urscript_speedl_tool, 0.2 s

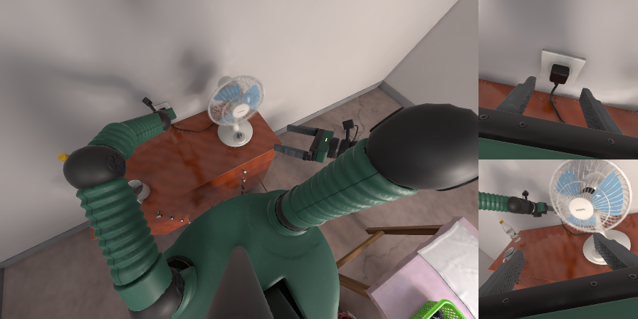R 159 478 305, -84 32 45, 53 24 82, 110. L -386 643 548, -36 64 67, 88 0 47, 71. Base. Camera 808, 0 91 42, 100 0 0

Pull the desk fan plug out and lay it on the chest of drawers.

speedl(in_tool([0.000, 0.000, 0.000, 0.00, 0.00, 0.00]), a=5) # right
rq_move(0) # right
speedl(in_tool([0.002, 0.006, 0.145, 0.00, 0.00, 0.00]), a=5) # left
rq_move(120) # left
set_base([0.000, 0.000, 0.00])
